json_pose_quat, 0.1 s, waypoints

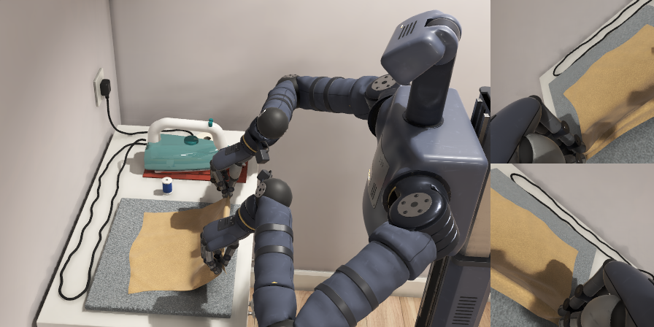R 452 -129 909, 0 0 -100, 100 -1 0, 0, tips 14 39 126, 23 49 125, 4 50 127, -12 47 122, -27 49 109. L 446 112 909, 1 0 -100, -100 0 -1, 0, tips 15 -37 125, 22 -49 125, 3 -48 125, -12 -46 122, -28 -49 109. Camera 358 1128 1889, 3 -81 -58, -100 -6 3
{"right": {"position": [0.452, -0.129, 0.909], "rotation": [0.000, 0.709, 0.705, -0.001], "gripper": 0.000, "thumb": [0.014, 0.039, 0.126], "index": [0.023, 0.049, 0.125], "middle": [0.004, 0.050, 0.127], "ring": [-0.012, 0.047, 0.122], "little": [-0.027, 0.049, 0.109]}, "left": {"position": [0.446, 0.112, 0.909], "rotation": [0.002, -0.708, 0.706, -0.004], "gripper": 0.000, "thumb": [0.015, -0.037, 0.125], "index": [0.022, -0.049, 0.125], "middle": [0.003, -0.048, 0.125], "ring": [-0.012, -0.046, 0.122], "little": [-0.028, -0.049, 0.109]}}

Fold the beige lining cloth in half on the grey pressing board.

{"right": {"position": [0.449, -0.129, 0.939], "rotation": [0.001, 0.712, 0.702, 0.001], "thumb": [0.016, 0.059, 0.120], "index": [0.021, 0.041, 0.122], "middle": [0.005, 0.044, 0.124], "little": [-0.027, 0.050, 0.109]}, "left": {"position": [0.444, 0.112, 0.938], "rotation": [0.000, -0.707, 0.707, 0.000], "gripper": 0.001, "thumb": [0.016, -0.052, 0.120], "index": [0.021, -0.042, 0.122], "middle": [0.004, -0.045, 0.124]}}
